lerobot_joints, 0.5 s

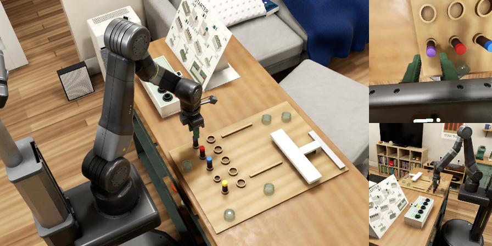R joints -28 36 108 0 36 29, 427 125 101, 0 0 -100, -2 -100 0, 34. Torso joints 506. Base. Camera 7 -916 1432, 23 62 -75, 90 -43 -8
{"j1.pos": -28.4, "j2.pos": 35.5, "j3.pos": 108.5, "j4.pos": 0.1, "j5.pos": 35.7, "j6.pos": 29.4, "grip.pos": 31, "t1.pos": 506.3, "forward.pos": 0.0, "left.pos": 0.0, "turn_left.pos": 0.0}

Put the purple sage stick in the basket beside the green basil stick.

{"j1.pos": -28.1, "j2.pos": 39.9, "j3.pos": 108.7, "j4.pos": 0.1, "j5.pos": 31.3, "j6.pos": 29.1, "grip.pos": 31, "t1.pos": 506.2, "forward.pos": 0.2, "left.pos": -0.2, "turn_left.pos": 0.0}
